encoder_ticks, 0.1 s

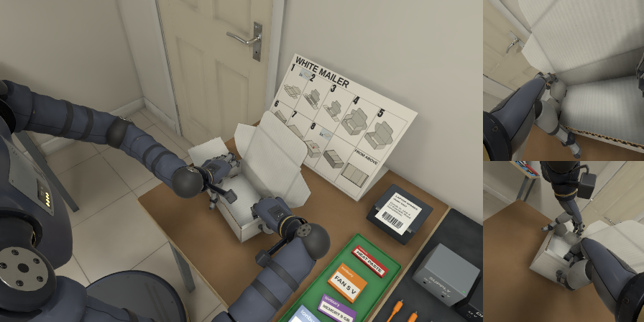R joints 28 27 -16 83 85 -86 -71, 518 -157 855, 2 32 -95, 4 95 32, 2, tips 16 34 122, 16 59 123, 6 43 72, -10 40 64, -21 39 58. L joints 46 7 -75 96 -3 -111 96, 507 2 847, 17 10 -98, -85 -50 -19, 96, tips 15 30 111, 21 -125 111, 4 -131 108, -13 -122 112, -29 -118 91. Torso joints 704. Base. Camera 245 -478 1569, 37 55 -75, 84 -55 1
2364,2351,1862,2988,3018,1066,1238,2,16,34,122,16,59,123,6,43,72,-10,40,64,-21,39,58,2566,2124,1192,3142,2018,780,3138,96,15,30,111,21,-125,111,4,-131,108,-13,-122,112,-29,-118,91,704,0,0,2048

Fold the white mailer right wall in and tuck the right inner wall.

2373,2351,1845,2985,2995,1068,1249,0,19,63,109,21,34,110,6,43,69,-10,40,61,-21,40,56,2562,2128,1205,3133,2040,796,3131,96,15,29,112,21,-125,111,4,-124,112,-12,-122,112,-29,-118,92,703,0,0,2048
